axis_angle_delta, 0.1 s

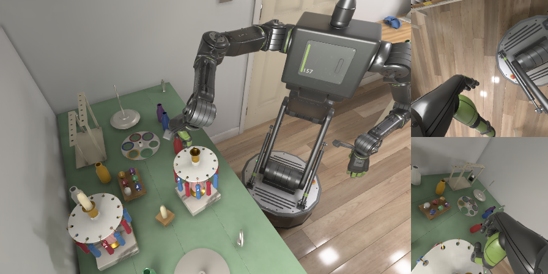R 568 -349 1004, -4 1 -100, -37 -93 0, 12, tips 17 28 107, 17 66 108, 6 43 74, -10 41 66, -21 39 59. L 85 268 698, -78 7 -62, -62 -20 76, 96, tips 15 12 123, 21 -106 124, 4 -106 125, -13 -107 122, -28 -104 102. Base. Camera 1033 -8 1630, -61 -32 -73, -46 89 -1

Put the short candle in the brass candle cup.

right position: 0.0 -0.1 3.4; rotation: -0.94 -0.29 -0.17 0.1; gripper: 1.2; thumb: 0.0 0.0 0.0; index: 0.0 0.0 0.0; middle: 0.0 0.0 0.0; ring: 0.0 -0.1 0.0; little: 0.1 0.0 0.0
left position: 0.0 0.0 0.0
base: 0.0 0.0 0.0
